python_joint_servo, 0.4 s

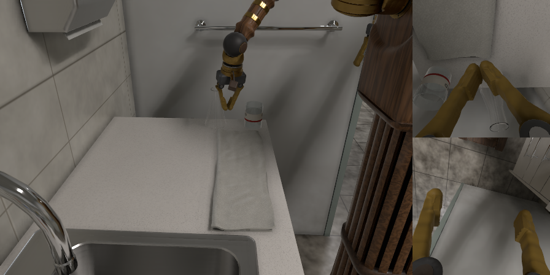R joints 117 2 58 107 110 55 -89, 363 26 257, -1 0 -100, 0 100 0, 100. L joints 105 11 -47 119 -67 44 62, 277 513 129, 12 9 -99, -32 95 5, 0. Torso joints 644. Camera -712 521 538, 88 6 -47, 6 -100 -1
right.servo_j([2.037, 0.033, 1.016, 1.867, 1.925, 0.967, -1.551])
right.gripper.move(0.100)
left.servo_j([1.828, 0.184, -0.814, 2.068, -1.171, 0.775, 1.076])
left.gripper.move(0.000)
torso.move(0.644)

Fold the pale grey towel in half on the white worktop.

right.servo_j([2.038, 0.037, 1.014, 1.872, 1.923, 0.965, -1.550])
left.servo_j([1.751, 0.023, -0.701, 2.111, -0.973, 0.735, 1.002])
left.gripper.move(0.035)
